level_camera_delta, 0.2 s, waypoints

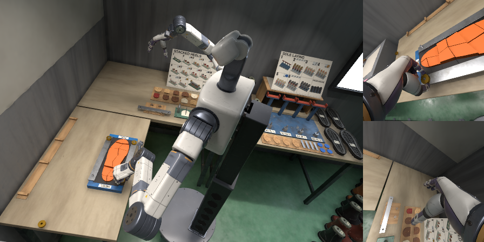R -38 634 1244, 0 100 0, -90 0 44, 96, tips 15 -12 123, 21 106 124, 4 106 125, -13 107 122, -28 104 102. L -135 1014 611, 0 100 0, 99 0 14, 16, tips 13 -25 124, 15 -68 125, 7 -45 70, -10 -42 62, -22 -41 56. Camera 1066, 11 68 73, 99 -16 0

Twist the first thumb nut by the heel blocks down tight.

R500500500 L500500500500500500484t499487497i502513498m500500499r500500500l500500499
